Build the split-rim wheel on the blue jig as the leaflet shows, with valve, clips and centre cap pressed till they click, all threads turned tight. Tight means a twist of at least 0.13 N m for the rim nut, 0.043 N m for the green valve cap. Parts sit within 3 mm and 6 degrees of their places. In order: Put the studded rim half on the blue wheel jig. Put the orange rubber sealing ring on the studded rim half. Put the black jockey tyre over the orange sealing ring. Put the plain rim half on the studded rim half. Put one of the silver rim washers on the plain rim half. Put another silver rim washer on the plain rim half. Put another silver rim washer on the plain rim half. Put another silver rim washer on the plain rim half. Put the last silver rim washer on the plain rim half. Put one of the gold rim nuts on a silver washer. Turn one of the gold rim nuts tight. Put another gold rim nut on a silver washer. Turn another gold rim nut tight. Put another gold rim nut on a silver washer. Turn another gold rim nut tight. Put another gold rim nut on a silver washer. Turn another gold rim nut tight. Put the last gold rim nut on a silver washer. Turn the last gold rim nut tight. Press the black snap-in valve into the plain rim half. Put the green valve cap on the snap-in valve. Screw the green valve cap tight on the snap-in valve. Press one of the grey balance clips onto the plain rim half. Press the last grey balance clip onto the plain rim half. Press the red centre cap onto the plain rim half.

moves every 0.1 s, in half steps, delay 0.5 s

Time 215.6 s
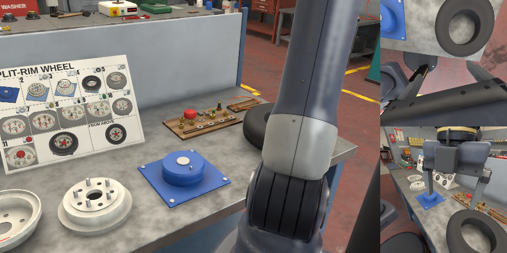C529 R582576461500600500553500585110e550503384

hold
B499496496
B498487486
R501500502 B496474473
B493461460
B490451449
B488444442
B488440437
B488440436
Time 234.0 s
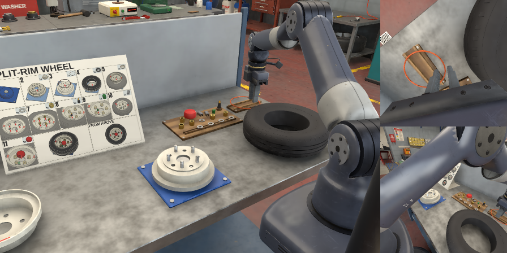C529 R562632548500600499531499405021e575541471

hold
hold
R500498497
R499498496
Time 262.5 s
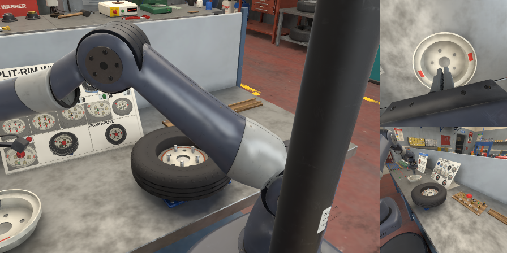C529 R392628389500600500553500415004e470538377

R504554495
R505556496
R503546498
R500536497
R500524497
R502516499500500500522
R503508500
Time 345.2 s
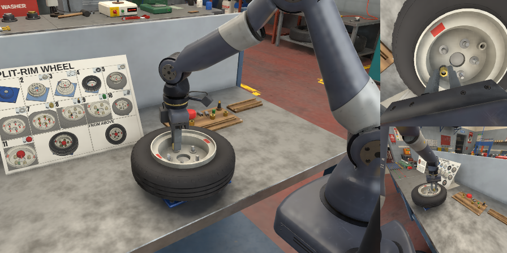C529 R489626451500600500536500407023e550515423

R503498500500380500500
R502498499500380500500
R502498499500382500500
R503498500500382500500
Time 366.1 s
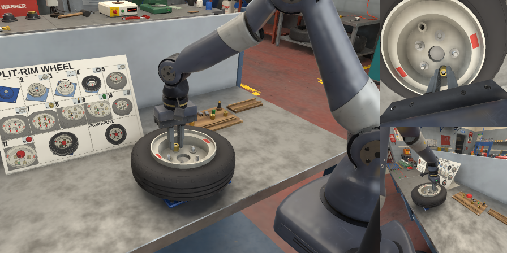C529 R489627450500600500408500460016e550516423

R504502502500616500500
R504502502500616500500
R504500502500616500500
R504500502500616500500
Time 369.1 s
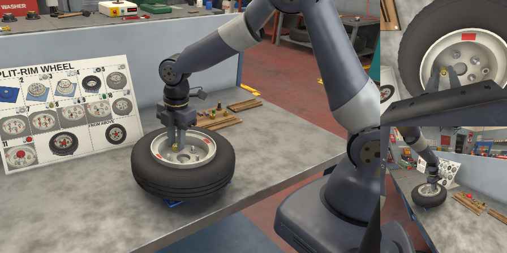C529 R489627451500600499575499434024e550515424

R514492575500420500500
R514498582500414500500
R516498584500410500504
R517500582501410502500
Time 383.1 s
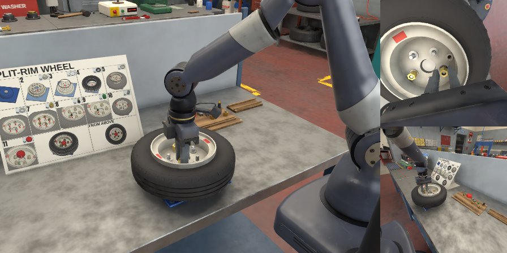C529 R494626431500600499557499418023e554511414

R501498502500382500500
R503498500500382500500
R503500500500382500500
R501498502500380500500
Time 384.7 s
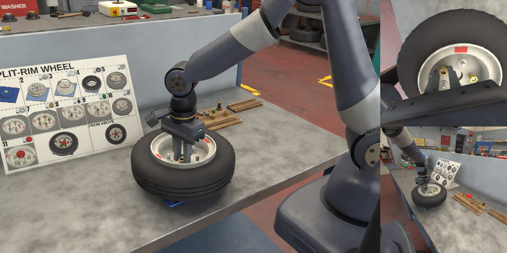C529 R494626431500600500412500548023e554510414

hold
R504500502500496500500
hold
R504500502500502500493
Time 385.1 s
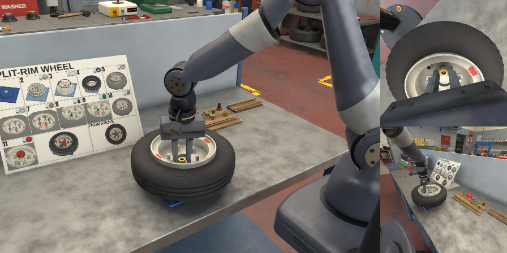C529 R494626431500600500404500472023e554510414

hold
hold
R504500499500550500500
R504500499502600499500
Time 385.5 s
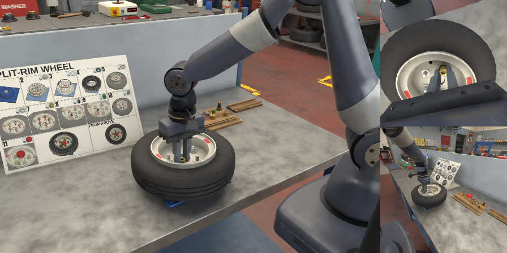C529 R494626431500600499418499443017e554510414

R504498499500620500500
R503498500500622500500
R503498500500622500500
R502498499500620500500
R502498499500618500500
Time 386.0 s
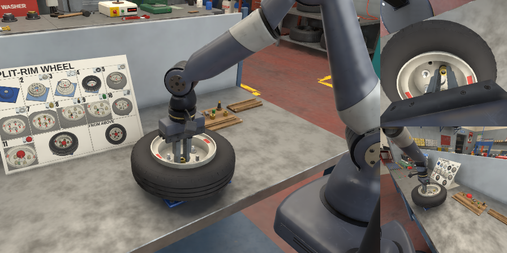C529 R494626431499600499410499456016e555510414

R502498499500618500500
R500498500500618500500
R501498502498620501500
R501498502498620501500
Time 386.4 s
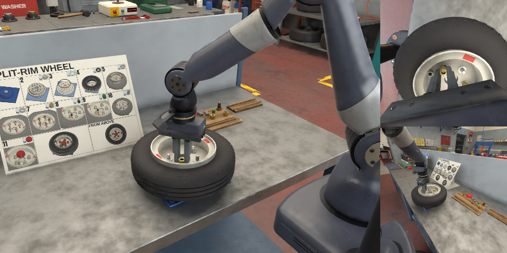C529 R494626431499600500410499543016e555510414

R501498502500620500500
R500498503500620500500
R500498503500618500500
R500498503500620500500
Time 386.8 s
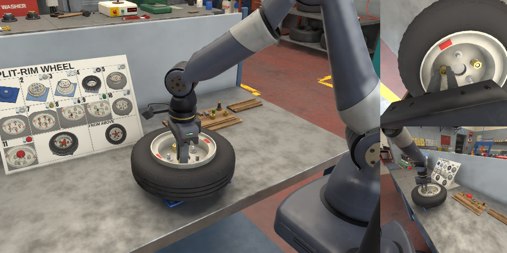C529 R494626431500600501477499597016e554510414

R501498502501620502500
R501498502501618502500
R501498504500618500500
R502498503500620500500
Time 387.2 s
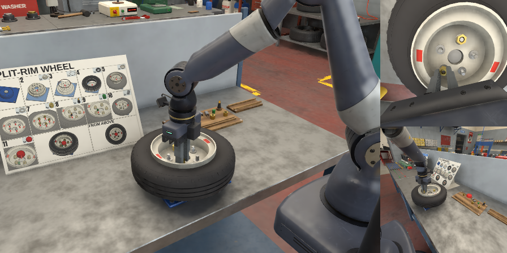C529 R494626431501600500562500578016e554510414

R502498503500620500500
R502498503502618499500
R504498505502618499500
R502500503502620499500
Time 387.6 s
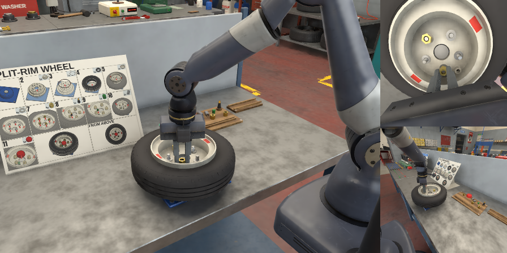C529 R494626431500600500600500501016e554510414

R504500502502612499515
R504500502500570500507
R504500502500526500500
hold
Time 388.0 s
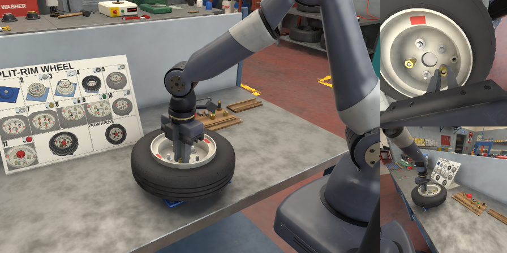C529 R494626431500600499563499422016e554511414

R502498499500490500500
R502498499500448500500
R502498499501406502500
R503500500501386502500
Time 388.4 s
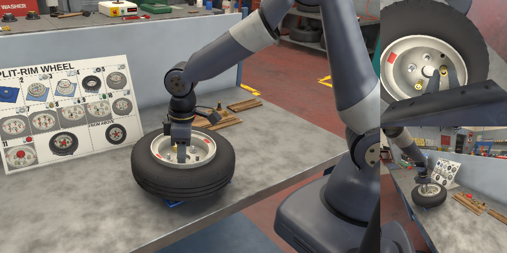C529 R494626431500600499493499400023e554511414

R503500500500380500500
R503500500500380500500
R501498502500380500500
R501498502500380500500
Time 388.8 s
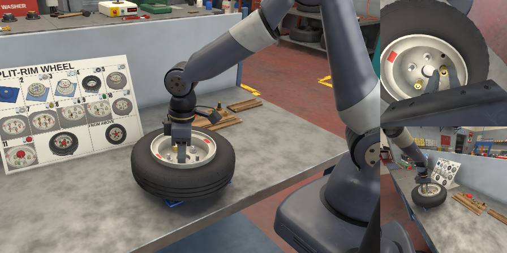C529 R494626431500600499507499400023e554511414

R501498502500380500500
R503498500500382500500
R503498500500382500500
R503500500500380500500
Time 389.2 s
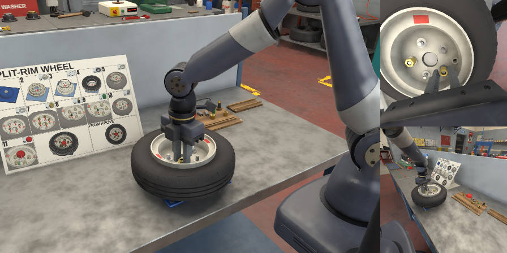C529 R494626431500600500581500442023e554511414

R503500500500380500500
R503498500500380500500
R503498500500382500500
R503498500500382500500
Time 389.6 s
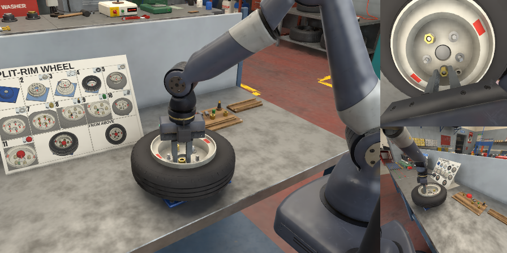C529 R494626431500600500596500528023e554511414

R503498500500380500500
R501498502500380500500
R501500502500382500500
R502500499500382500500
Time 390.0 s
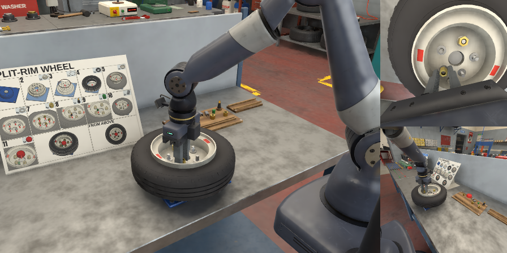C529 R494626431500600500527500596023e554511414

R502498499500382500500
R503498500500380500500
R501498502500380500500
R503498500500380500500
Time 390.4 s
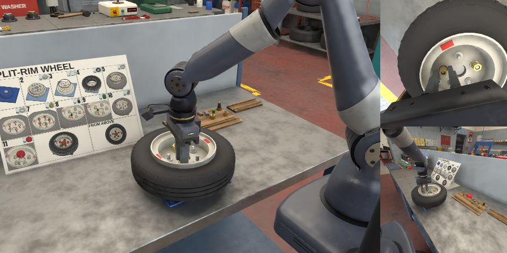C529 R494626431500600500451500587023e554511414

R503498500500390500488
R503498500498430501500
hold
R503500500
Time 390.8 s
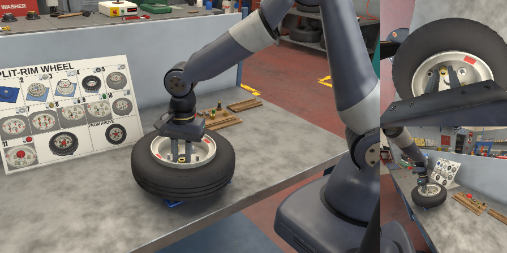C529 R494626431500600500400500505023e554511414

R503500500501500502493
hold
hold
R503500500500550500500
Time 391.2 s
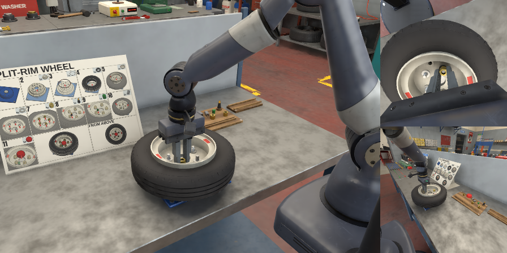C529 R494626431500600499417500444017e554511414

R503500500500600500500
R503500500500618500500
R502500499500620500500
R502500499500618500500
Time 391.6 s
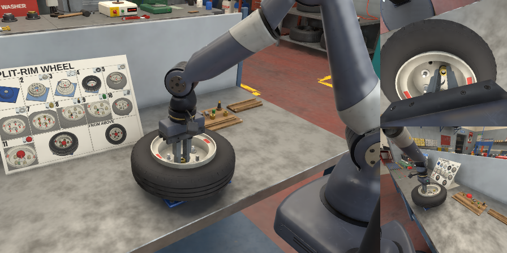C529 R494626431499600500417499444016e554510414

R502500499499620498500
R502500499500620500500
R503498500500618500500
R503500500498618501500
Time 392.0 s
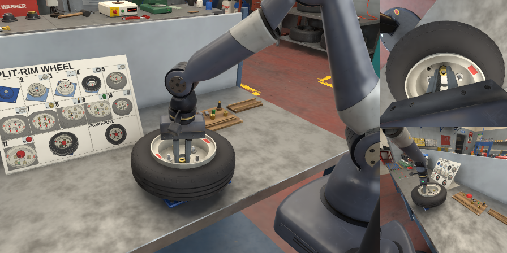C529 R494626431499600500400499500016e554510414

R503500500498620501500
R501500502500620500500
R501500502500620500500
R501500502500618500500
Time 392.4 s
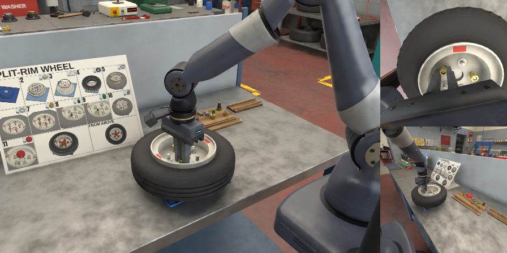C529 R494626431500600501437500578016e554511414

R501500502500618500500
R501500502500618500500
R501500502500620500500
R502500503500620500500
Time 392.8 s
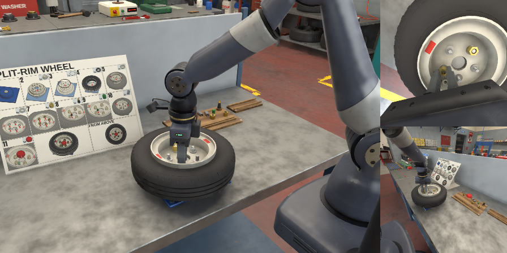C529 R494626431500600500522500598016e554511414

R502500503500618500500
R502498503500618500500
R502498503500620500500
R502498503502620499500
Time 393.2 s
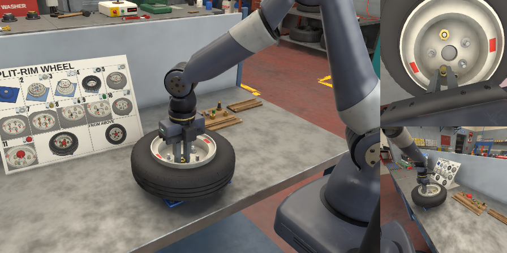C529 R494626431501600500590499544016e554511414

R504498505502618499500
R505498504502620499500
R505498504500612500514
R504498502500568500507
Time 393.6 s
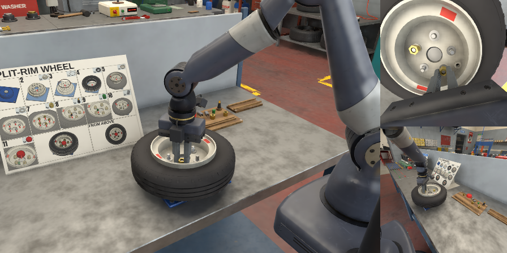C529 R494626431500600499590499457016e554511414

R503498500502524499500
R502498499502504499500
R503500500500492500500
R503498500500450500500
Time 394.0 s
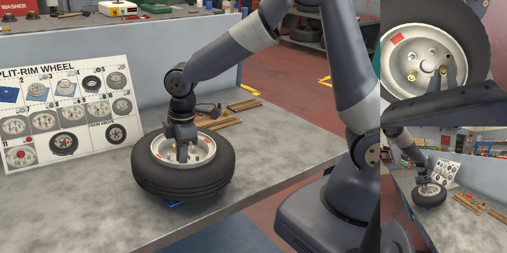C529 R494626431500600499522499403016e554511414

R500498500500406500500
R500500500501386502500
R503500500501382502500
R503498500500380500500
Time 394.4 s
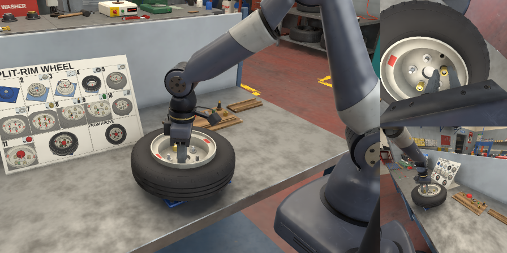C529 R494626431500600499491499400023e554511414

R502500499499380498500
R502500499500380500500
R503498500498380501500
R503498500500380500500
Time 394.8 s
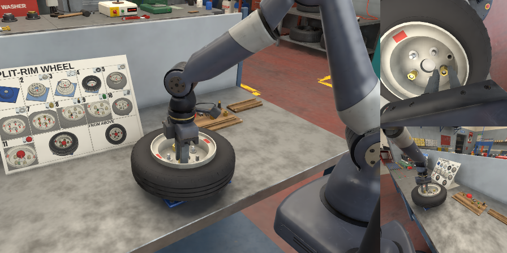C529 R494627432500600500548500412023e554511414

R501500502500382500500
R503498500500382500500
R503498500500382500500
R503498500500380500500
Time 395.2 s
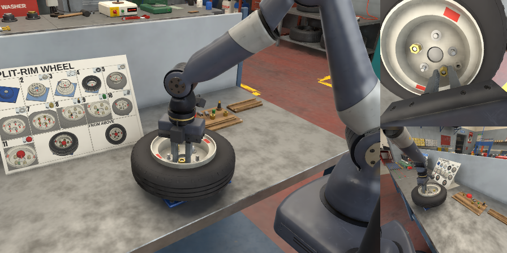C529 R494627431500600500599500483023e554511414

R501498502500380500500
R503498500500380500500
R503498500500380500500
R503500500500382500500
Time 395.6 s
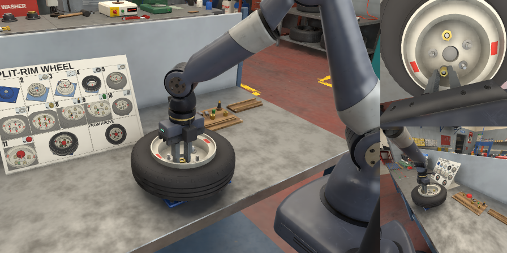C529 R494627431500600500575500567023e554511414

R503500500500382500500
R503500500500382500500
R503498500500382500500
R503498500500380500500
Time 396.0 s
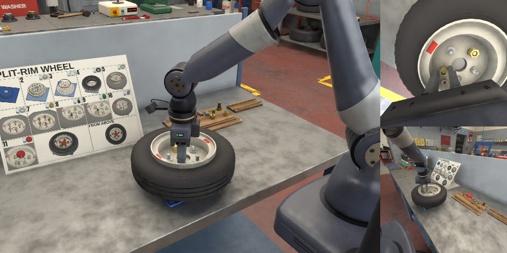C529 R494626431500600500483500598023e554511414

R501498502500380500500
R501498502498380501500
R501498502498388501488
R503498500501430502500
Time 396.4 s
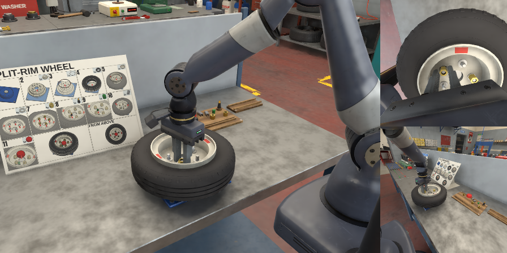C529 R494627431500600500418500558023e554511414

R503498500501476502500
hold
hold
R504498499500500500493
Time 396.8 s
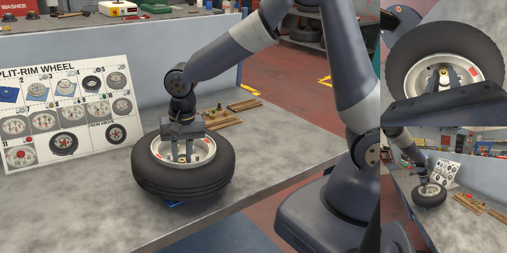C529 R494626431500600500404500472023e554511414

hold
hold
R503498500499552498500
R503498500499602498500
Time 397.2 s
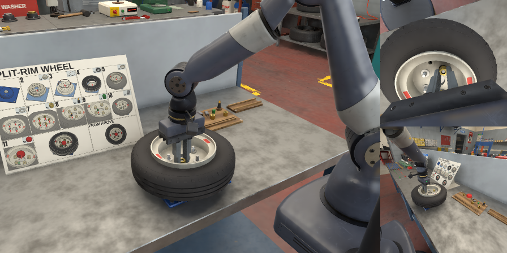C529 R494626431499600500418499443016e554511414

R502498499500618500500
R502498499500618500500
R502498499500618500500
R502498499500620500500
R502498499500620500500
R500498500500620500500
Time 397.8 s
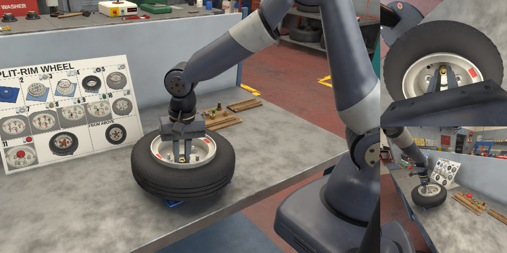C529 R494626431500600500401500489016e554511414

R500498500500620500500
R500498500500618500500
R498498501500618500500
R498498501501620502500
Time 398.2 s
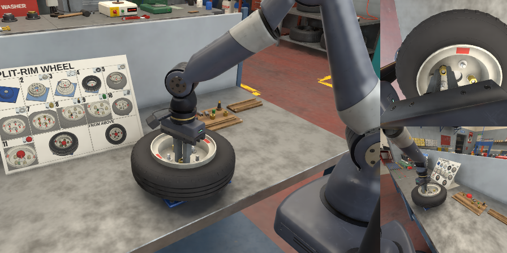C529 R494627431500600500429500570016e554511414

R498498501501618502500
R500498503501618502500
R498498504501620502500
R498498504501620502500
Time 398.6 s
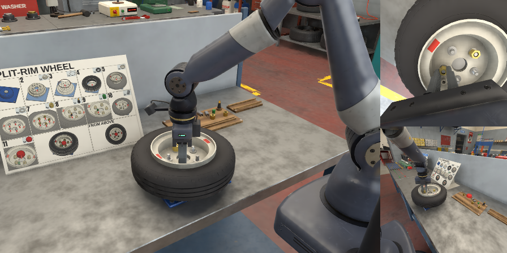C529 R494627431501600500522500598016e554511414

R501498504501618502500
R501498504501620502500
R501498504500620500500
R502498503500620500500
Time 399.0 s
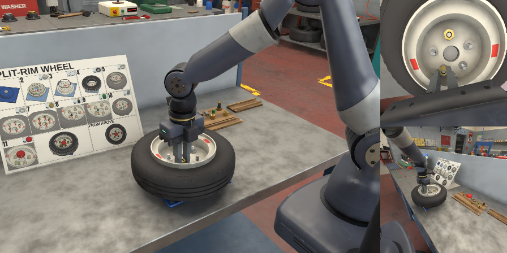C529 R494627431501600500585499553016e554511414

R502498503502618499500
R505498504502620499500
R505498504502620499500
R507498502500612500515
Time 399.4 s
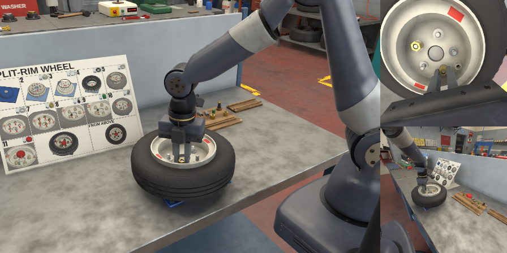C529 R494627431500600499594500467016e554511414

R507498502500568500507
R504498502502524499500
hold
R502498499500492500500
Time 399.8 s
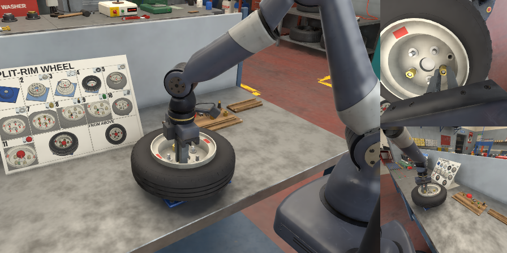C529 R494627431500600499533499406016e554511414

R503498500500450500500
R503498500500404500500
R502500499500384500500
R502498499500382500500
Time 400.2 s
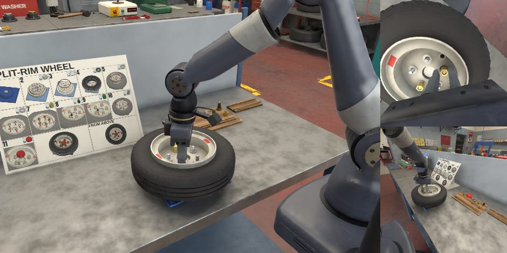C529 R494627432500600500491500400023e554511414

R503498500500380500500
R501500502500382500500
R501500502500380500500
R500500500498380501500
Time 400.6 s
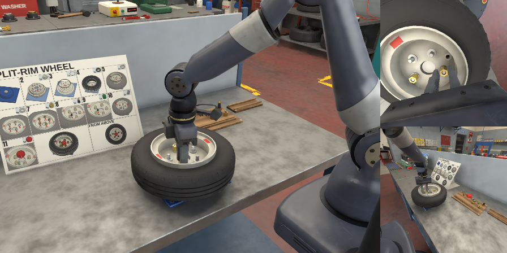C529 R494627431500600500538500408023e554511414

R502498499498382501500
R503500500500380500500
R503500500500380500500
R503498500500382500500
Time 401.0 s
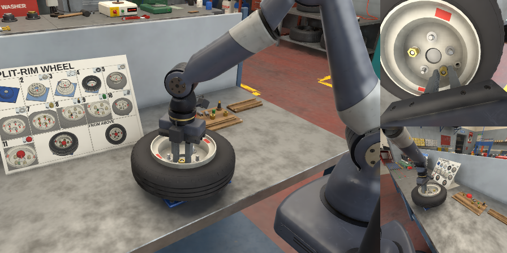C529 R494627431500600500596500472023e554511414

R503498500500380500500
R503498500500380500500
R501498502500380500500
R501498502500382500500
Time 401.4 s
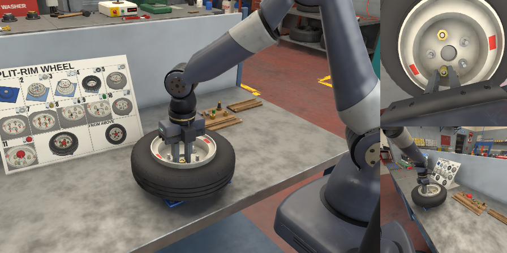C529 R494627431500600500581500558023e554511414

R503500500500382500500
R503500500501380502500
R501498502500380503500
R501498502500382500500
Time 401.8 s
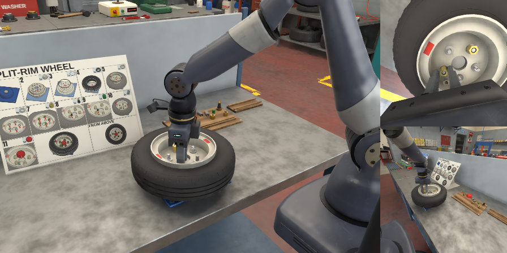C529 R494627431500600500494500600023e554511414

R503498500500382500500
R503500500500380500500
R503498500500380500500
R503498500500388500485
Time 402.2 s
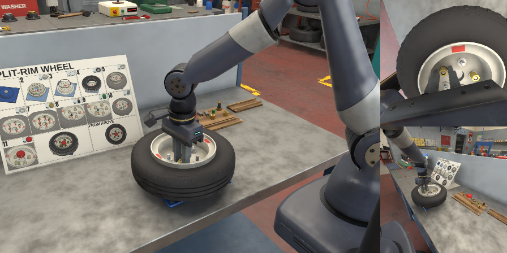C529 R494627431500600500425499566023e554511414

R502498499500430500500
R503500500500476500500
hold
hold
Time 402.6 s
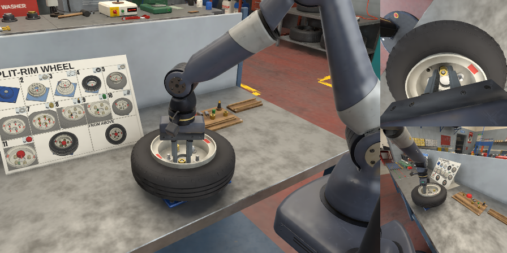C529 R494627431500600500401500483023e554511414

hold
R503500500501548502500
R503498500501596502500
R503498500500612500500
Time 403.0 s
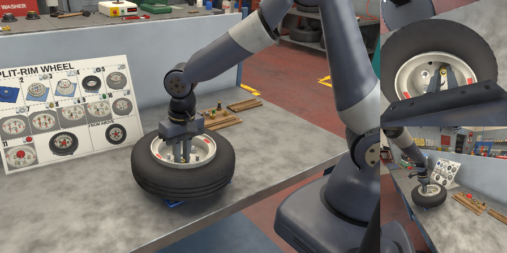C529 R494627431500600500417500444016e554511414

R503498500500612500500
R503498500500614500500
R502498499500614500500
R503498500500614500500
R503500500500614500500
